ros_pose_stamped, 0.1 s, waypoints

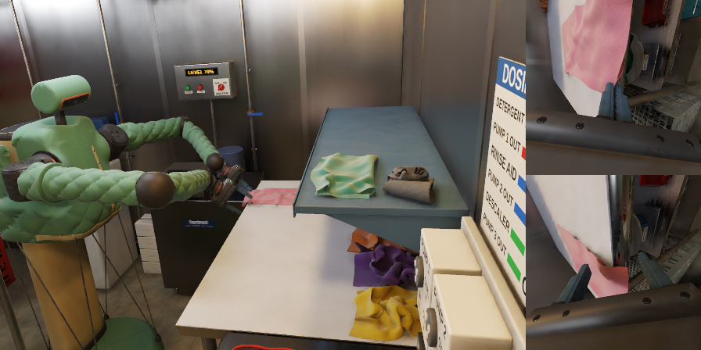R 696 240 906, 74 27 -62, -58 -21 -79, 76. L 669 392 906, 80 -14 -58, -58 10 -81, 2. Base. Camera 1305 -1334 1646, -29 89 -34, 96 28 -8
right_pose: {position: {x: 0.6960, y: 0.2402, z: 0.9057}, orientation: {x: -0.738, y: 0.515, z: -0.250, w: 0.358}}
right_gripper: {position: 0.0756}
left_pose: {position: {x: 0.6691, y: 0.3916, z: 0.9064}, orientation: {x: -0.574, y: 0.680, z: -0.348, w: 0.294}}
left_gripper: {position: 0.0021}
base: {forward: 0.0000, left: 0.0000, turn_left: 0.000}

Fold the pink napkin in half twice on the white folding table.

right_pose: {position: {x: 0.6999, y: 0.2517, z: 0.9065}, orientation: {x: -0.735, y: 0.518, z: -0.251, w: 0.359}}
right_gripper: {position: 0.0696}
left_pose: {position: {x: 0.6690, y: 0.3917, z: 0.9064}, orientation: {x: -0.575, y: 0.683, z: -0.342, w: 0.293}}
left_gripper: {position: 0.0000}
base: {forward: -0.0006, left: 0.0002, turn_left: 0.000}
